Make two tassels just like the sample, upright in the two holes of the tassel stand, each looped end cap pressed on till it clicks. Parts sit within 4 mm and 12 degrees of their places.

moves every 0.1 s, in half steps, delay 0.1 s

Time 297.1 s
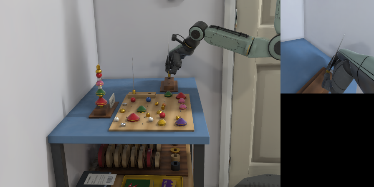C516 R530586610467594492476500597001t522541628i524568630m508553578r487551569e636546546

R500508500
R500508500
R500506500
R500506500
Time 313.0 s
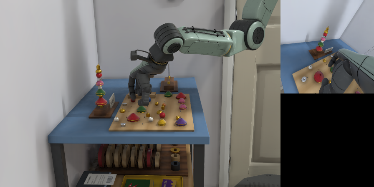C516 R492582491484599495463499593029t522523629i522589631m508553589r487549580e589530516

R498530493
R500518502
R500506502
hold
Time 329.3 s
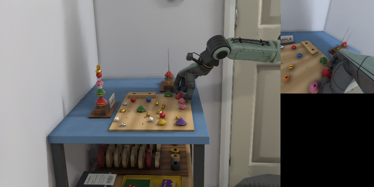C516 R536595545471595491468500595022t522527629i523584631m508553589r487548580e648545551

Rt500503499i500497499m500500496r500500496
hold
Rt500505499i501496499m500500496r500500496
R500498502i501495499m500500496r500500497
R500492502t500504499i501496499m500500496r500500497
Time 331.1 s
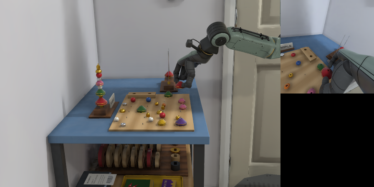C516 R536584547471595490468500595022t522528629i522584631m508553581r487549573e647545550

R499438562500506500500
R502430566500506500500
R501426570502506500500
R496426571502506500500t500503499i501496499
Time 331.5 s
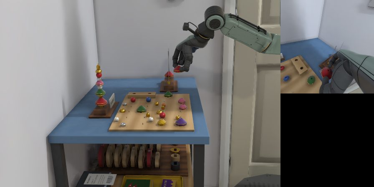C516 R536570560470595491471501596022t522528629i522584631m508553581r487549573e646545548

R494428571t500504499m500500499r500501499
R495430569502504499500m500500498r500501498
R498442564502506499500t500505498i501495498m500501497r500501497
R499462553m500501497r500501497
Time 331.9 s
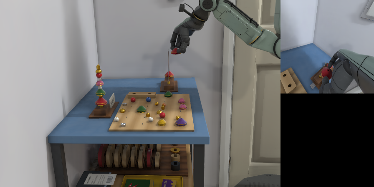C516 R535553577470595492475500597022t522528629i523584631m508553580r487550571e637546547

R498480541m500501497r500501497
R498492532
R498498522t500503499i500496499m500499501r500500501
Rt500502499i500497499m500499503r500499503
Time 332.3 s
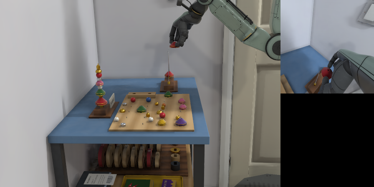C516 R535549586470595493476500597022t522528629i523584631m508554576r487551568e631546548

Rm500499504
Rm500500503r500499503
Rm500500502
R496502499
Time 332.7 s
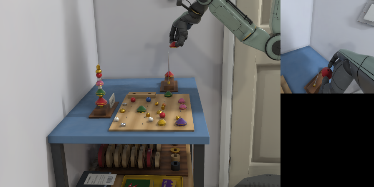C516 R535549587470595493476500597022t523528629i523584631m508553580r487550571e631546548

R488502497
R484502496
R484504496
R484504496
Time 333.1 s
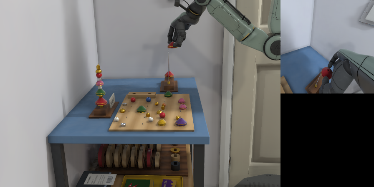C516 R532549586470595493476499597022t523528629i523584631m508553581r487550572e629546548

R484504496
R486502497500500502500
R488502497
R490502498
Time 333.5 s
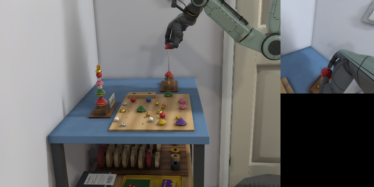C516 R529550585470595493476499597022t523528629i523584631m508553581r487550572e627545548

R494504499
R496504499
R498504500
R500504500
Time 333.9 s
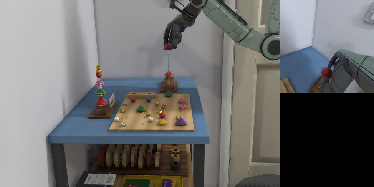C516 R528551585470595493476499597022t523528629i523584631m508553581r487550572e626545548

R502506499
R502506499
R500504500
R500504502
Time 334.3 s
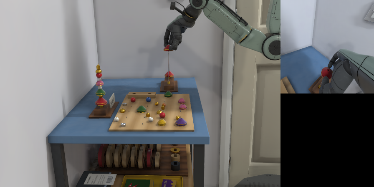C516 R528552585470595493476500597022t523528629i523584631m508553581r487550572e627545548

R500506502
R500508500
R500508500
hold
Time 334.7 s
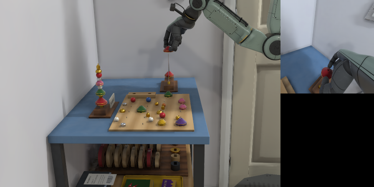C516 R528553585470595493476499597022t523528629i523584631m508553581r487550572e628546548

R500502500
hold
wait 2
R498510500
R498524500
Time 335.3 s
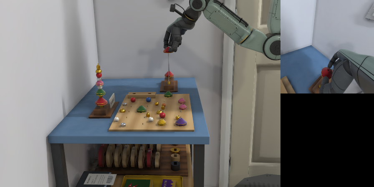C516 R528554585470595493476499597022t523528629i523584631m508553581r487550572e628546548

R500542500
R504554501
R504560501
R502562500t499503499i501496499m500500501
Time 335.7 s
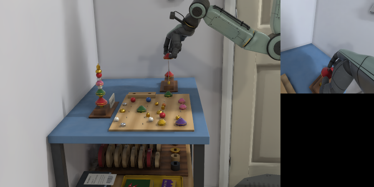C516 R528562585470595493476500597022t523528629i523584631m508553581r487550572e633546547

R498564500m500499500
R498566500t499504499m500500499r500500499
R498560500i501495498m500500497r500501498
R498552500t500503499i500496499
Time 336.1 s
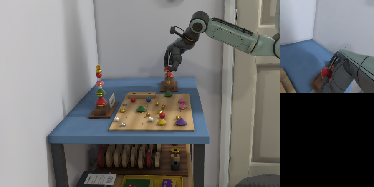C516 R528577585470595493476500597022t522528629i523584631m508553581r487550572e638546546

R500536500t500501500i500499500m500500501r500500501
R502522500t500499500i500501500
R502512500
R502506500t500498500i500502500
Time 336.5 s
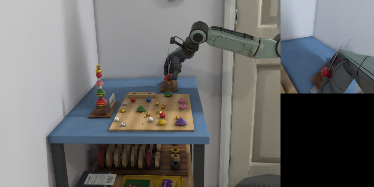C516 R527585585470595493476500597022t522528629i523584631m508553581r487550572e640546546

R500502500t500497500i499504500m500499503r500499503
Rt500496500i499505500m500499506r500498505
Rm500500506r500499505
Rm500501505r500499504
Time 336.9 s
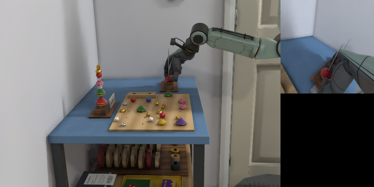C516 R528586585470595493476500597026t521525629i522587631m508552583r487550574e640546546

R500496500
R500482500m500500502r500500502
R498466500
R499444498
